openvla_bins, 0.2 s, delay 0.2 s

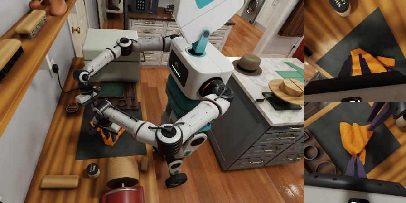R -313 86 965, 12 81 57, -61 51 -60, 6. L -217 193 887, -6 63 77, -92 -34 20, 28. Base. Camera 830, 11 -70 -71

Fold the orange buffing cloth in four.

128 128 128 128 128 128 11 128 133 133 128 127 129 42 128 128 128
